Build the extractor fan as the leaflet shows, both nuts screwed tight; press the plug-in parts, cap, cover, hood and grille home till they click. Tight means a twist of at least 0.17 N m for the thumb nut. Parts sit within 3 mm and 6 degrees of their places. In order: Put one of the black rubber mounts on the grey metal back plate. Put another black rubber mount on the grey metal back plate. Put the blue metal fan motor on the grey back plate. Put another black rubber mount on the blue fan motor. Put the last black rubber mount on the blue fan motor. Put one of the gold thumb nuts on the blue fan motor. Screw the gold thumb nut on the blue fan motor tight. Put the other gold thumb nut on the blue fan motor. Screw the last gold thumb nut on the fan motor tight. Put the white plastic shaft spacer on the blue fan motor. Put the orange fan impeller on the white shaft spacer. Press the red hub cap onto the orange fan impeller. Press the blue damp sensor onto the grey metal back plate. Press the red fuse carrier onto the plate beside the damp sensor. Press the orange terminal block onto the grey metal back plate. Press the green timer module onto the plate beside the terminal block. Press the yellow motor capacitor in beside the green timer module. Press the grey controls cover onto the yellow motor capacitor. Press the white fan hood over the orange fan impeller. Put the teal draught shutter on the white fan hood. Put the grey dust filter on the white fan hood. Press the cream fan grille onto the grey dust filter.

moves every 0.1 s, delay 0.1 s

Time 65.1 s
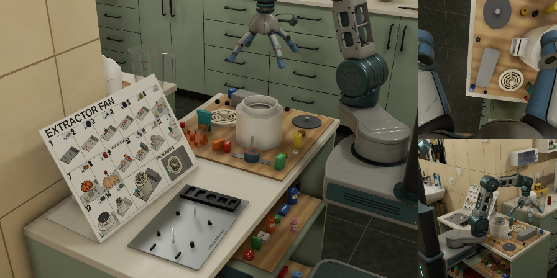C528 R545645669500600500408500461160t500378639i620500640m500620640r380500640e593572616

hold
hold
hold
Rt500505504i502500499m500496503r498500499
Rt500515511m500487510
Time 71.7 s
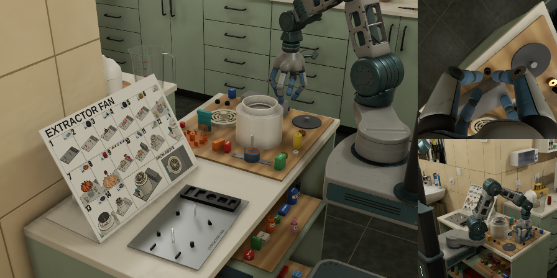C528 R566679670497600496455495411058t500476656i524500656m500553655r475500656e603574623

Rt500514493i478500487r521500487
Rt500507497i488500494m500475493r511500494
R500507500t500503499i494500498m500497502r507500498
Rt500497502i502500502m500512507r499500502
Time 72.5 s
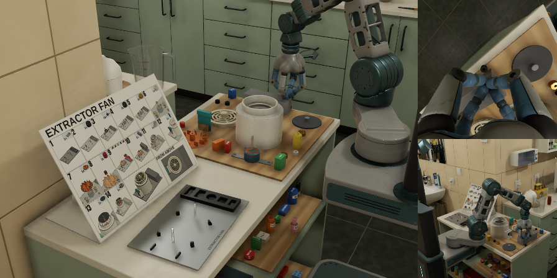C528 R567679670500600500455500411023t500482654i512500651m500524651r488500651e603574622

R499503501i512500504m500498506r489500504
R500508501i503500501m500498501r497500501
Rr501500500
Rr501500500
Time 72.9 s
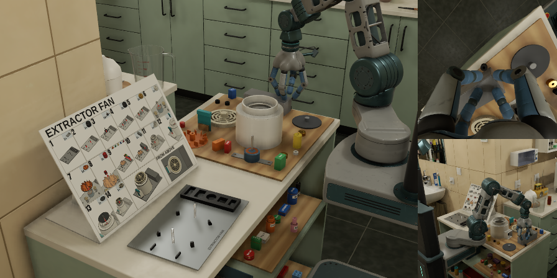C528 R567678670499600500455500411034t500474658i528500658m500527658r473500658e603573621

Ri498500500m500499500r501500500
R501503501m500499500
R501499501
R501494501r501500500
R501490500
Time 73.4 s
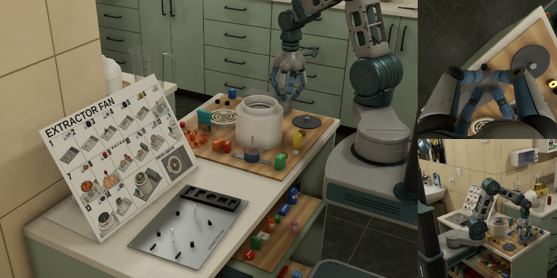C528 R567678670499600500455500411034t500474658i526500658m500527658r473500657e603573621

R500489500
R499490500
R499492500
hold
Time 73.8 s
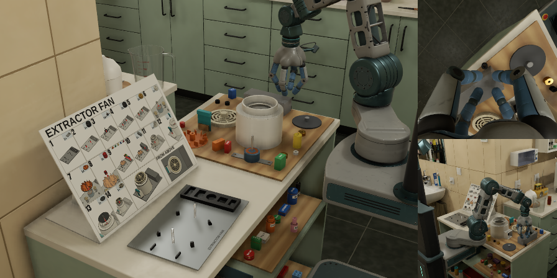C528 R567673670500600500455500411034t500474658i526500658m500526658r474500657e604572619

hold
hold
R500500500
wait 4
R501500501
hold
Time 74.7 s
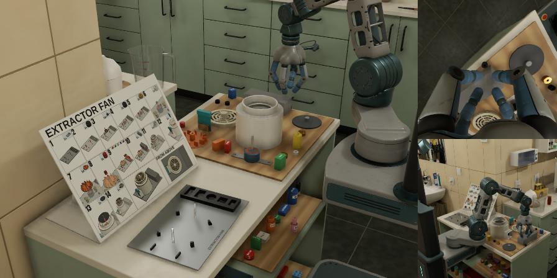C528 R567672670500600500455500411034t500474658i526500658m500526658r474500657e604572619

hold
hold
R503501502500506500500
R505501505500513500500
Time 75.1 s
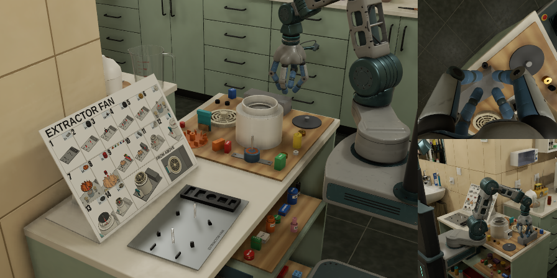C528 R567672670500600500454500411033t500474658i526500658m500526658r474500657e604572619

R506501507500516500500
R506501508500515500500
R507502508500515500500
R507502507500515500500
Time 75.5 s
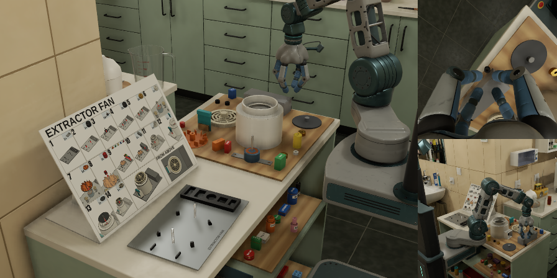C528 R570673673500600500435500424033t500474658i526500658m500526658r474500657e604572620

R506501507500515500500
R506501507500515500500
R506501508500515499500
R506501508500515500500
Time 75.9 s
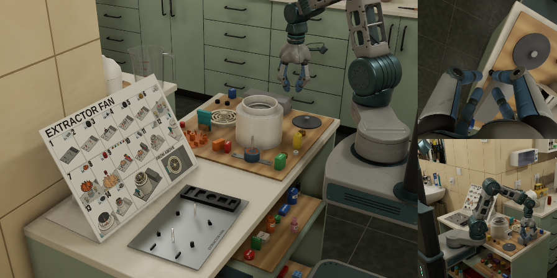C528 R573674676500600500420500440033t500474658i526500658m500526658r474500657e605573622

R506501507500515500500
R507501507500515500500
R507501507500515500500
R506501507500515500500
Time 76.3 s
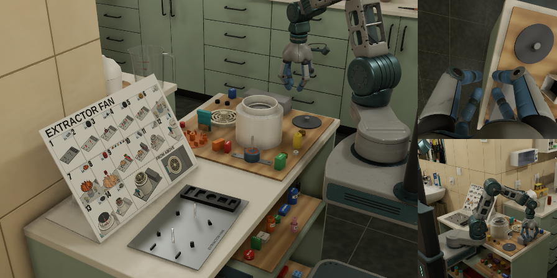C528 R576674680500600500408500460033t500474658i526500658m500526658r474500657e604573624

R506501507500515500500
R505503507500514500500
R504513505500509500500
R502523501
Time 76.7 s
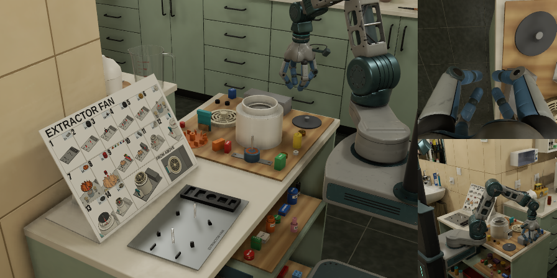C528 R578675683500600500402500480033t500474658i526500658m500526658r474500657e605574626

R501528500
R500526500
R500516500
hold
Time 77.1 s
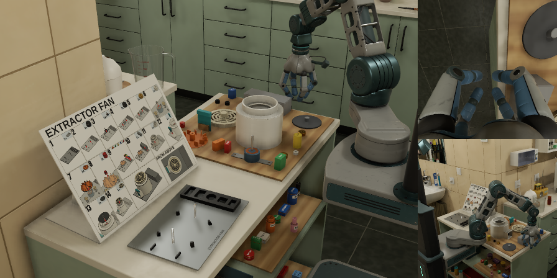C528 R578686683500600499402500481034t500474658i526500658m500526658r474500657e602577631

hold
R500500500
hold
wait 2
R498500498
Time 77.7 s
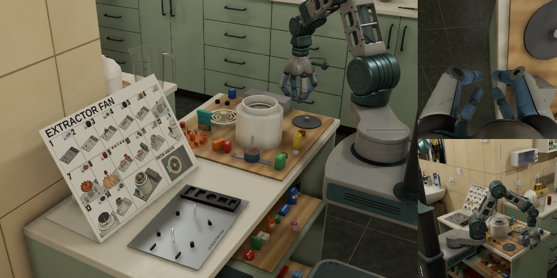C528 R578687683500600500402500481034t500474658i526500658m500526658r474500657e602577631

R497500497
R496499496
R496499496
R496500495
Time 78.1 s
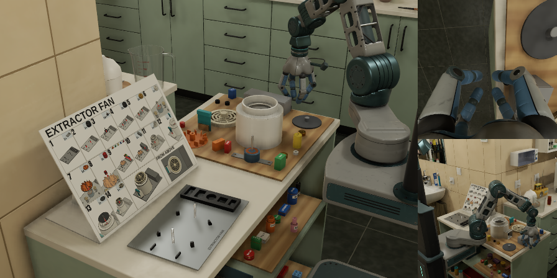C528 R577687681500600500402500481034t500474658i526500658m500526658r474500657e602577631

R497500495
R497500496
R496500496
R496500496
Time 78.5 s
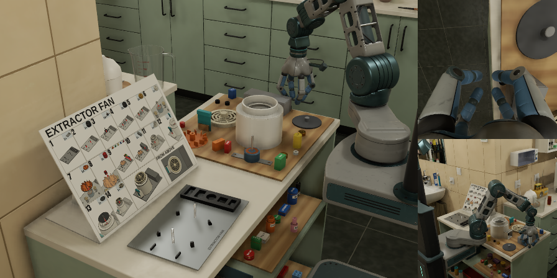C528 R576687680500600500402500481034t500474658i526500658m500526658r474500657e601577629

R496499496
R497499496
R497500496
R496500496
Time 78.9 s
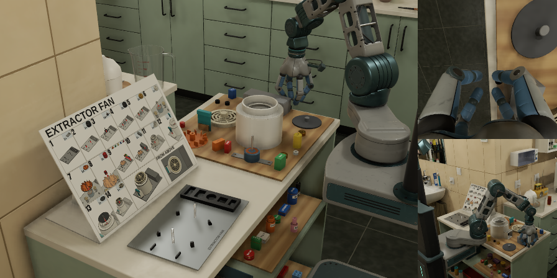C528 R574686678500600500402500481033t500474658i526500658m500526658r474500657e600576628

R496500496501500500500
R497500496
R497500496
R497500496
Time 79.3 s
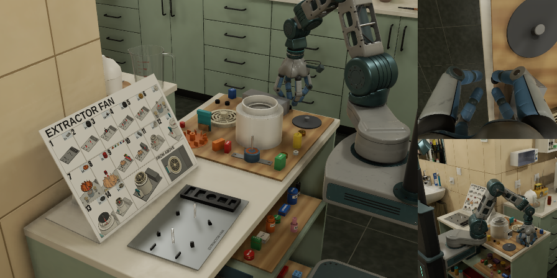C528 R573686676500600501402500481033t500474658i526500658m500526658r474500657e600576627

R496500496
R496500496
R496500496
R497500496
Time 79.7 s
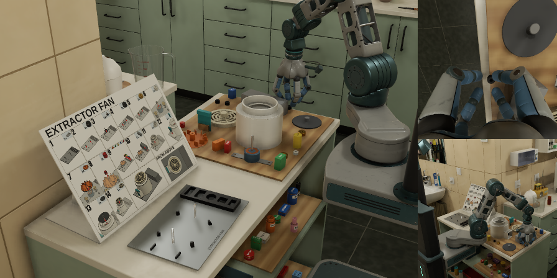C528 R571686675500600501402500481033t500474658i526500658m500526658r474500657e599575626

R497500496
hold
R499500499
Rm500501500
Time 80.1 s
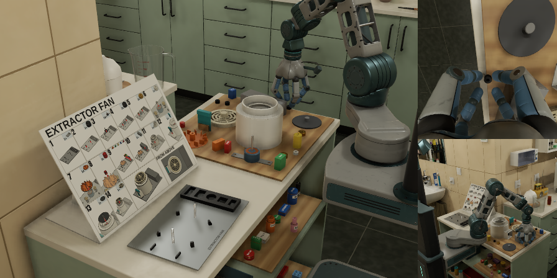C528 R570686673500600500402500481033t500474658i526500658m500526658r474500657e598575626

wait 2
R500501500
R500503500
R500505500
R500506500499500500500
R500506500
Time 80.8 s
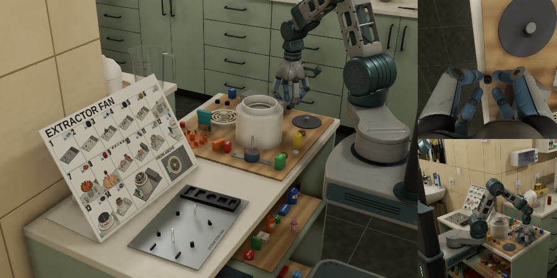C528 R570688673500600500402500481034t500474658i526500658m500526658r474500657e598575626

hold
R499502500
hold
R500502500
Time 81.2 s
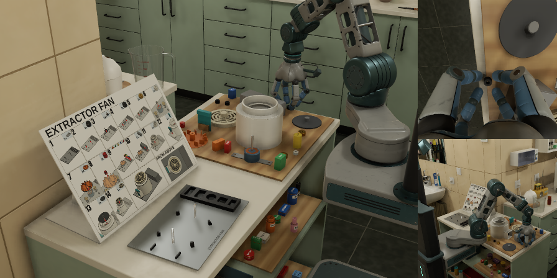C528 R570689673500600500402500481034t500474658i526500658m500527658r474500657e598576628

hold
R501502500
R500502500
R500502500
